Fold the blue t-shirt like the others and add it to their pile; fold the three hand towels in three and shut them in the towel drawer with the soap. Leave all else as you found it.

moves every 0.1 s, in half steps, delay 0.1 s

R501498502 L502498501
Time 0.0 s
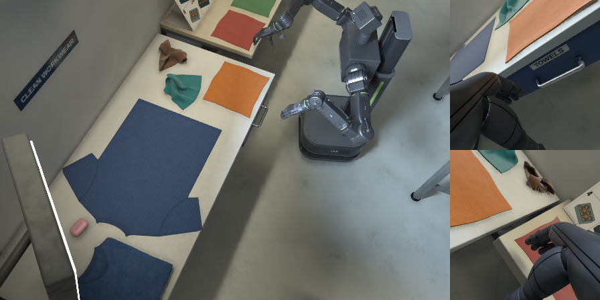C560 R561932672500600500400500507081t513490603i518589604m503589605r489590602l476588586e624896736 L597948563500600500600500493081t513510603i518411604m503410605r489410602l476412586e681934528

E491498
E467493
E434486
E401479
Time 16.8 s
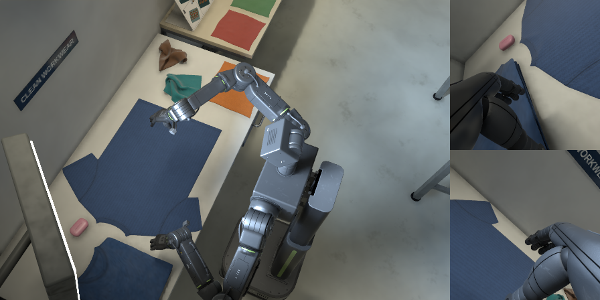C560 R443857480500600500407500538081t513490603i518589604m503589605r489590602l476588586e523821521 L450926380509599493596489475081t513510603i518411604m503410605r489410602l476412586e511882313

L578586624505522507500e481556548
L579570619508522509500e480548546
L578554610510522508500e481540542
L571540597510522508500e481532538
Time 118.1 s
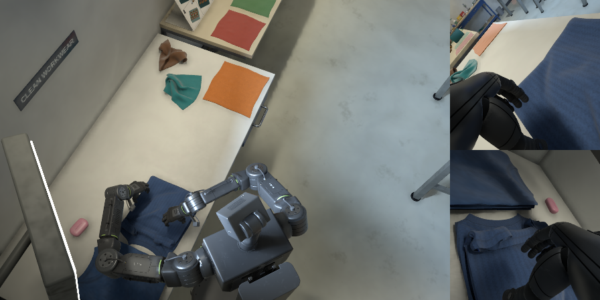C560 R456931406500600499401500488055t513506604i518573605m504573605r489573602l477574592e545895446 L415934437500600499437499422055t513494604i518427605m504427605r489427602l477425592e406882348

R519492535500542500500e510480516 L511496521500492500500
R519494535503542500500e505470519 L511498521501492498500
R519496535503542500500e502466520 L510498520500490500500
R517496534500542500500e501464518 L508496522500490500500
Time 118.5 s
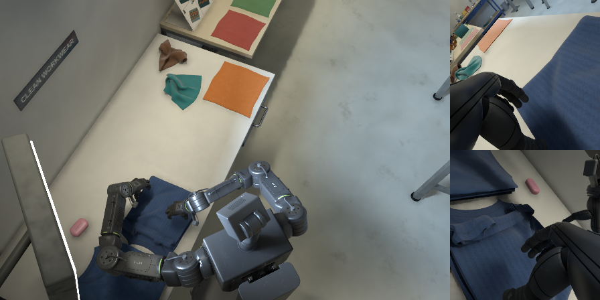C560 R459930412500600499401500512055t513506604i518573605m504573605r489573602l477574592e547893448 L416933441500600499441499419055t513494604i518427605m504427605r489427602l477425592e406882350

R517496534500544500500e498464516 L510494520502490501500
R515496532500544500500e493460515 L511494521502492501500
R515498532498544499500e492462514 L512496520499494502500
R514498531498542499500e490460513 L511496519499494502500
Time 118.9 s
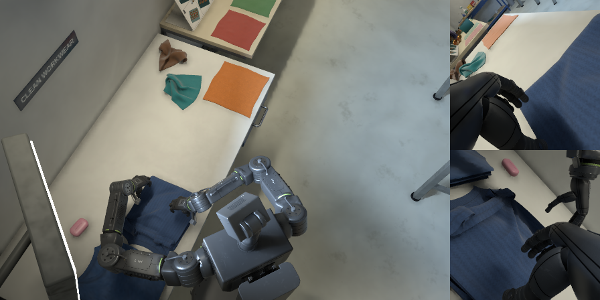C560 R461930416500600500405500532055t513506604i518573605m504573605r489573602l477574592e547888451 L417933444500600499445500416055t513494604i518427605m504427605r489427602l477425592e407883352

R514500531497542498500e490462510 L511498519496494502500
R514500531497542498500e488462509 L511498519
R514500531497542498500e487462507 L511498519496494502500
R514500531497542498500e484452508 L510498520498494503500
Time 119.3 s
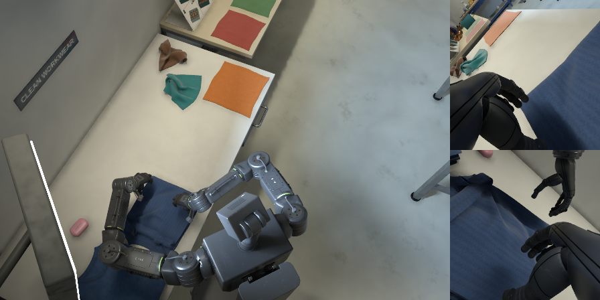C560 R463930422501600498417502555055t513506604i518573605m504573605r489573602l477574592e546882453 L419933447499600498448498415055t513494604i518427605m504427605r489427602l477425592e408883356

R514500531497542498500e481440508 L511498521498494503500
R515502530497544498500e479434507 L512500524498494503500
R517502531497544498500e479434504 L510500523
R517502531497544498500e479438501 L511502521496494502500
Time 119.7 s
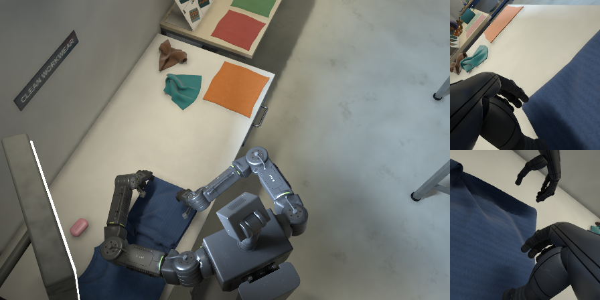C560 R465931427501600496432504573055t513506604i518573605m504573605r489573602l477574592e543873454 L420933451498600496451496413055t513494604i518427605m504427605r489427602l477425592e409883359

R517502531497542498500e478440498 L511502521
R515502530497542498500e478448496 L511502521496494502500
R513502528497542498500e479452494 L511502521
R513504528497542498500e476456492 L512502520498494503500
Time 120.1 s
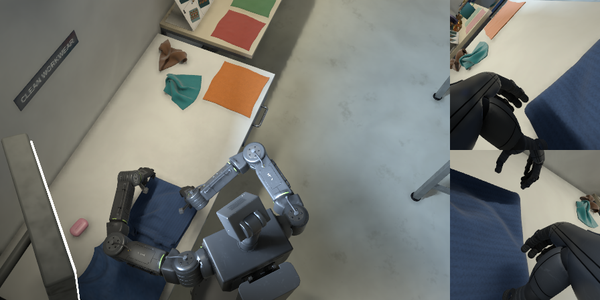C560 R467931432501600493451506587055t513506604i518573605m504573605r489573602l477574592e540864454 L421933454498600494453494412055t513494604i518427605m504427605r489427602l477425592e410883363

R512506527497544498500e477466490 L511502519498494503500
R515508527498544499500e479470488 L511502519498494503500
R513508525498544499500e479476488 L511504519
R514508524497542498500e483472489 L511506519498496503500
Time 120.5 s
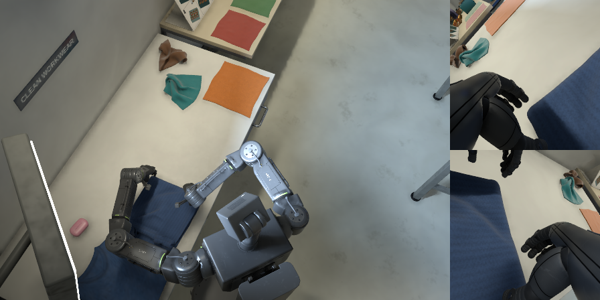C560 R469932436500600491473509596055t513506604i518573605m504573605r489573602l477574592e536858453 L422934458497600492456492410055t513494604i518427605m504427605r489427602l477425592e412883367

R513508525496542499500e481472488 L511506519496494502500
R512508524496542499500e478474486 L511508519496494502500
R513510523497542498500e477478484 L508506519496494502500
R511512521497542498500 L508508519498496503500
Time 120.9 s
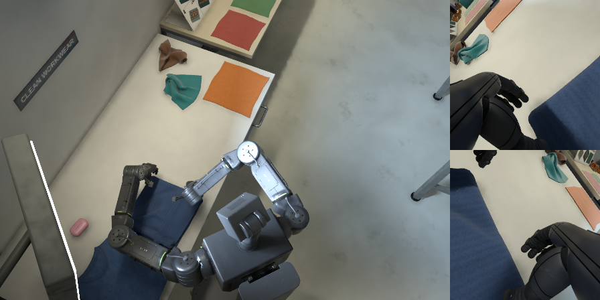C560 R470934440498599489496511599055t513506604i518573605m504573605r489573602l477574592e533854451 L424935461496599490459489409055t513494604i518427605m504427605r489427602l477425592e413884371

R509512517497540498500 L508508516498496503500
R508510519497536498500e488510493 L508508516499496502500
R507508513498528499500e488506493 L507506513499496502500
R505506509500518500500e494500495 L505502509
